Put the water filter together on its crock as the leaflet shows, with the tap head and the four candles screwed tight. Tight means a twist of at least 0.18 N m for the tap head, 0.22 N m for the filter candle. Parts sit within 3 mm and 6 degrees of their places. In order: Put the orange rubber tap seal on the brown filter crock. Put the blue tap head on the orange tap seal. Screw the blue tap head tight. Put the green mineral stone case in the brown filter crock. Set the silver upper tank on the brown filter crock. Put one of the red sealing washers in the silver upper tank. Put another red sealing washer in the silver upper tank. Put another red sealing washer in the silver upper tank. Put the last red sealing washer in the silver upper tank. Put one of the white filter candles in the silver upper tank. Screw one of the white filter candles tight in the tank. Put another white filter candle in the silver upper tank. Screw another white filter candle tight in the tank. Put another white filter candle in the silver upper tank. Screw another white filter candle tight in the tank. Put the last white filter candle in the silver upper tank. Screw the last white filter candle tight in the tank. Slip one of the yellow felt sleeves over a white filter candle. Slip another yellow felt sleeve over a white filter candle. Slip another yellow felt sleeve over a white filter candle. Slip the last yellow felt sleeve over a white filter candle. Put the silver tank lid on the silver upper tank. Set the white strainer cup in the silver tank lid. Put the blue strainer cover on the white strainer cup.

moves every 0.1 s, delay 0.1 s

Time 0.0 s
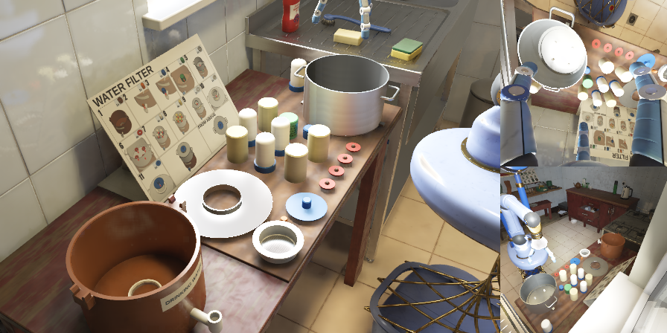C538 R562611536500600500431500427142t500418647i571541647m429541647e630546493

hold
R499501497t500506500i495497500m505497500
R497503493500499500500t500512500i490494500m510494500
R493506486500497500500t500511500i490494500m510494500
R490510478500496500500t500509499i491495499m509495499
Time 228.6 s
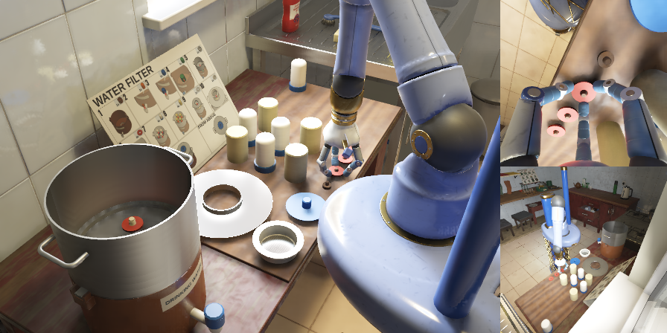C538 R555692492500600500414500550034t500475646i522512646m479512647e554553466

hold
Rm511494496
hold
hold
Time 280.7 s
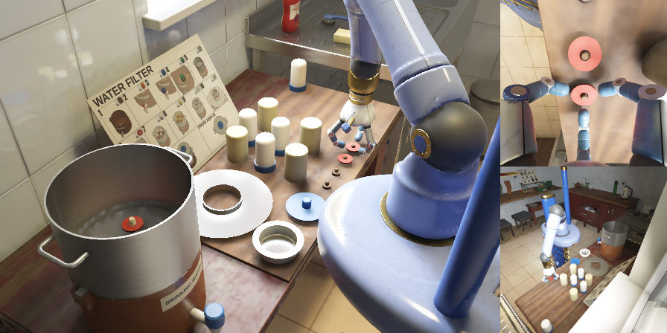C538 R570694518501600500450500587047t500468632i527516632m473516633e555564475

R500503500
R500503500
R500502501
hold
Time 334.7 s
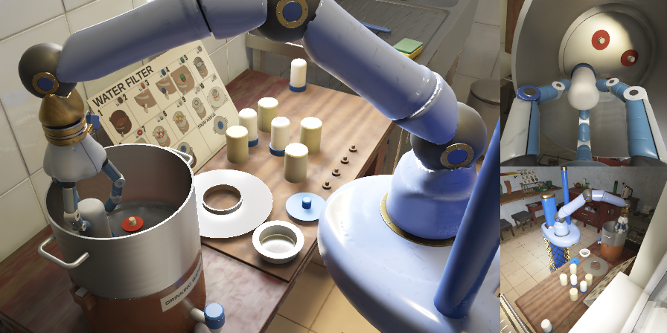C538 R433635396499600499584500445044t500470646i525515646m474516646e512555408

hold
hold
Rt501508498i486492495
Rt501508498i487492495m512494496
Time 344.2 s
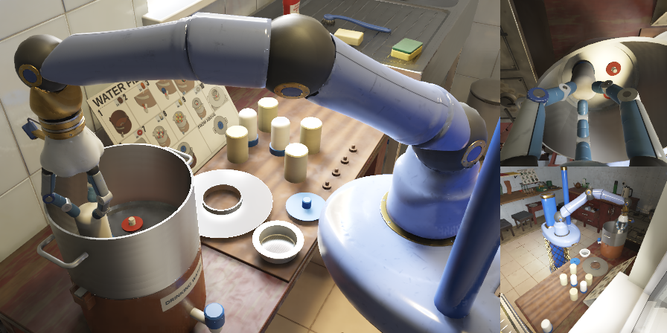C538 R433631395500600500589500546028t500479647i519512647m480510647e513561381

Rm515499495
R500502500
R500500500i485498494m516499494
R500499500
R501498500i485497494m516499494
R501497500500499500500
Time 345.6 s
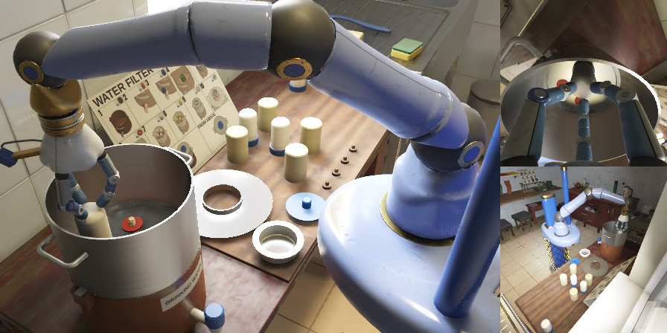C538 R433630395500600500510500600024t500480647i517510647m483510647e514558386

R500500500500449500500
R500500501500449500500
R500500501500449500500
R500500500500449500500
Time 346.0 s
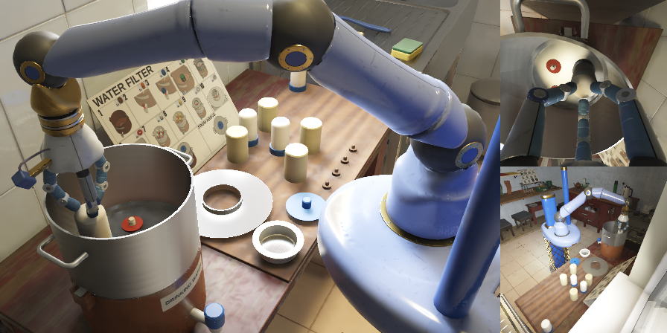C538 R434630395500600500437500578025t500480647i518510647m482510647e514556389

R500500500500449499500
R501500500500448499500
R501500500500449500500
R500499500499449500500e500498506
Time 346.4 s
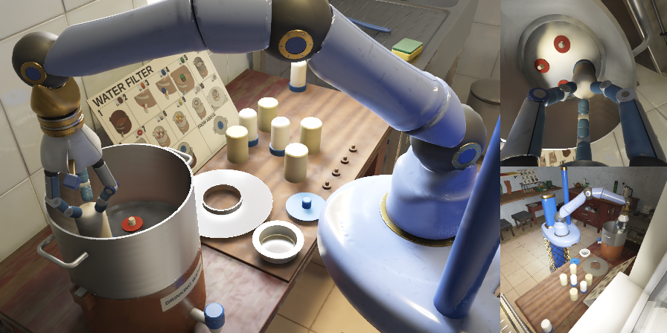C538 R434630395501600501401501511025t500480647i518510647m482510647e514555394

R500499500500449500500
R500500500500449500500
R500500500500449500500
R500500500500448500500
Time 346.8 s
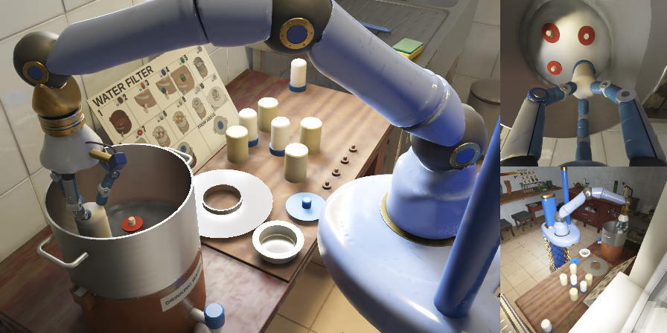C538 R434630395500600500422500438025t500480647i518510647m482510647e514554397

R500500500500449499500
R500499501500449499500
R500500501500449500500
R501500500500449500500
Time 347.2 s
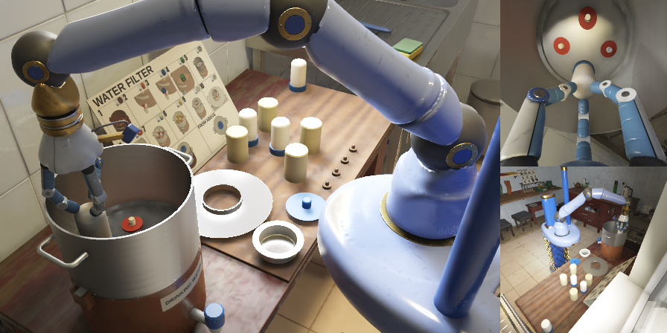C538 R434630396501600501488501401025t500480647i518510647m482510647e513554401

R501500500500449500500
R500500500499450500500e500500506
R500500499499449500500
R500500499500451500500
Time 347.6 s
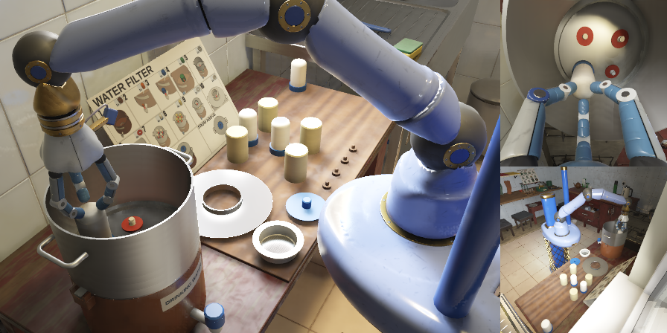C538 R434630396500600500562500421025t500480647i518510647m482510647e513554405

R500500500500460500500
R500500500500471500500
R500500500500485500500
hold
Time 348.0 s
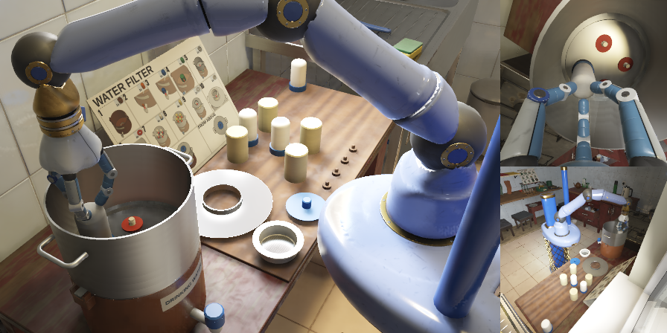C538 R433630395500600500593500464025t500480647i518510647m482510647e512555408

hold
R500502501
R500505501
R500506501
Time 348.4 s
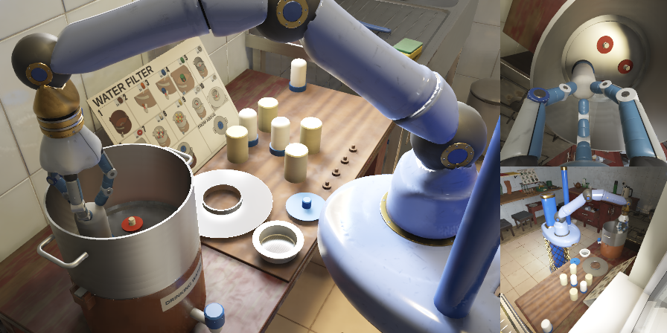C538 R433631396500600500594500466025t500480647i518510647m482510647e512555408

R499507501500502500500
R499507501500511500500i500501500
R500507501500522500500
R500507501501536500500t500500499
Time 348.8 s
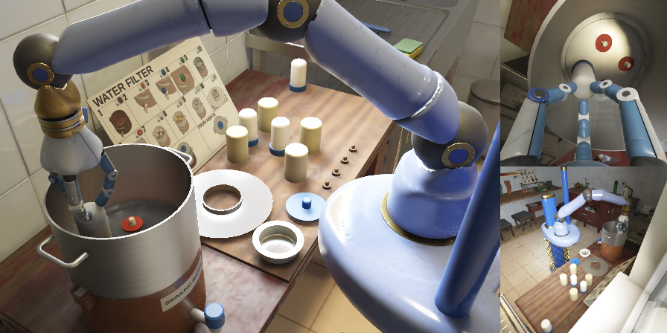C538 R433631396500600500589500455025t500479647i518510646m482511646e512555408

R500507501501547500500
R500506501501552500500
R500506501500552499500m500499501
R500506501500552499500i499502501
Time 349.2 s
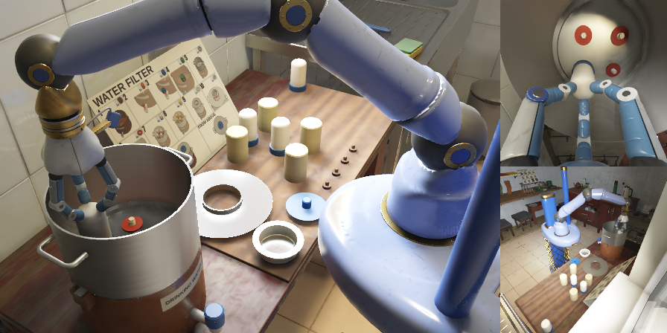C538 R434631395499600500541500409025t500480646i518509646m482511646e513554405

R500506501501553499500m500498502
R500506501501552499500i499503501e500503486
R500506500501553499500
R500506500501553499500
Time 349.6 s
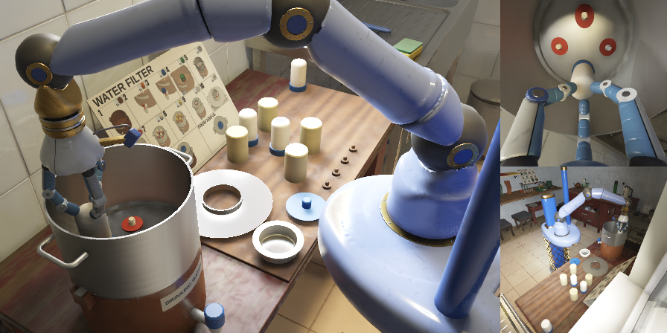C538 R434631395499600500464499407025t500480646i518510647m482511647e514554401

R501507501500552499500m500497501
R501506501500552499500
R501506501500552498500m499497501
R501506500500552498500i500499500
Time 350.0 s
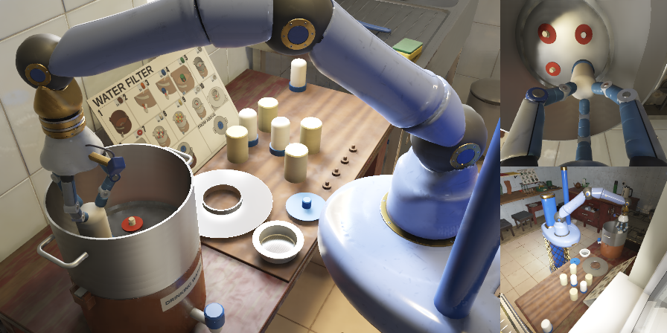C538 R434631395499600500409499459026t500480646i518512647m483511647e514554397

R502506501500552498500m498497501
R502506500500552499500i499498500
R502505500500553499500i499498499e499504487
R502505500500552499500i498497499m497496501
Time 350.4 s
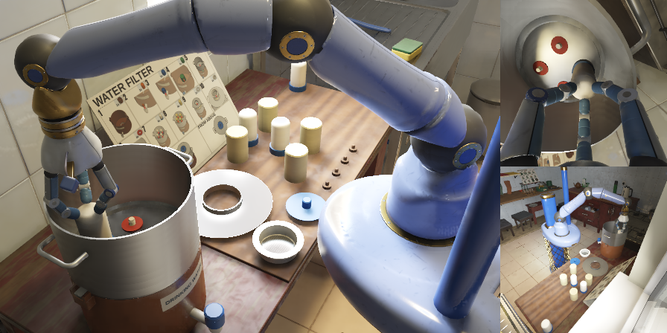C538 R434631395499600500406499535026t500480646i519512647m484511647e514555393

R501506499500552499500
R501506499499552499500m496496501
R501506499499552499500i497497499
R501506499500552499500m495497501
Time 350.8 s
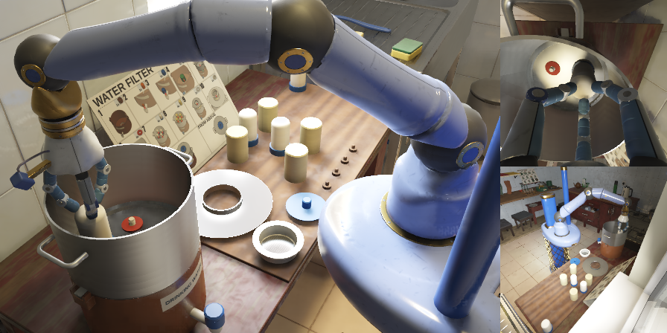C538 R433631395500600500458500591025t500480646i519511647m484510646e514557389

R501506499500552500500
R501505498499552500500i496498499
R501505498499552500500t500500501m495499501e498507488
R500505498500552499500
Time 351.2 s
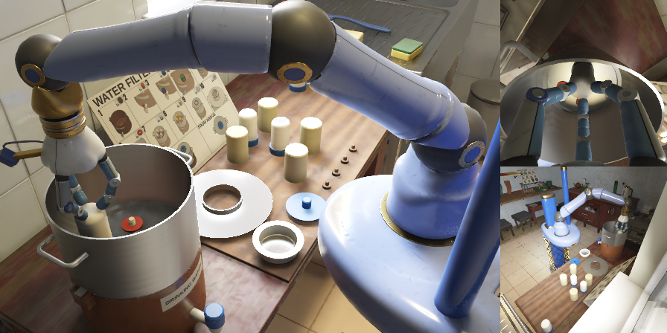C538 R433631395500600500533500594025t500479646i518510647m483508646e514558385

R500505498500551499500
R500505499500541500500m500501501
R500505499500529500500m503502500
R499505499500516499500
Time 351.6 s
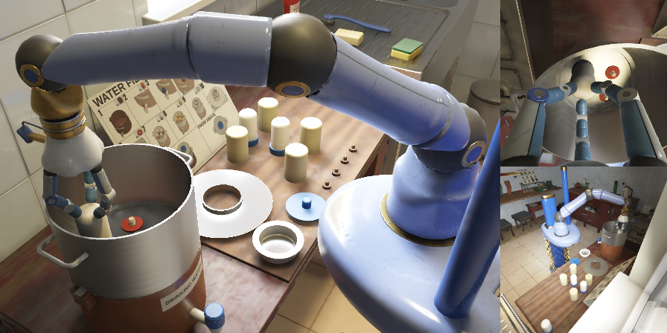C538 R433631395499600500585501553027t500480647i518511647m479508647e513561381

R499505499500506499500i496497499m502501499
Rm502501499
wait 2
R500503500t500499501i495497499
R500501500m502500500
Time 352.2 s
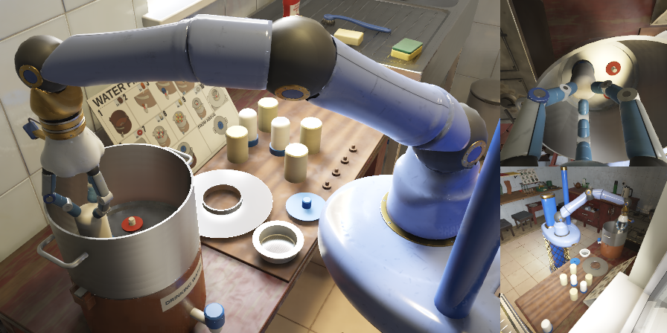C538 R433631395499600500589500545026t500480646i519511647m481510647e513561381

R499499500t500499501
R499497500500498500500t500499500i496497498
R500497500500489500500m499500500
R501498500500478500500t500500499i502501500m499500500
